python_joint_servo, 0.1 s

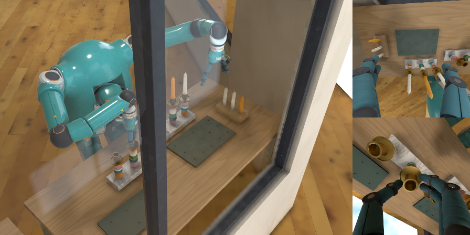R joints 87 44 -61 117 90 -99 -50, 362 -60 206, 1 0 -100, -77 64 -1, 35, tips 0 -26 145, 12 25 146, -12 25 147. L joints 94 81 -52 89 -76 115 -56, 445 367 394, 0 0 -100, 0 -100 0, 126, tips 0 75 145, 12 -74 147, -12 -74 147. Torso joints 480. Base. Camera 1395 -740 1432, -55 50 -67, 67 74 1
right.servo_j([1.515, 0.764, -1.073, 2.042, 1.575, -1.720, -0.865])
right.gripper.move(0.035)
right.move_thumb(0.000, -0.026, 0.145)
right.move_index(0.012, 0.025, 0.146)
right.move_middle(-0.012, 0.025, 0.147)
left.servo_j([1.636, 1.412, -0.905, 1.551, -1.332, 2.008, -0.969])
left.gripper.move(0.126)
left.move_thumb(0.000, 0.075, 0.145)
left.move_index(0.012, -0.074, 0.147)
left.move_middle(-0.012, -0.074, 0.147)
torso.move(0.480)
base.move(0.000, 0.000, 0.000)

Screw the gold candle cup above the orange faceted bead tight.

right.servo_j([1.512, 0.765, -1.069, 2.042, 1.577, -1.724, -1.313])
right.gripper.move(0.034)
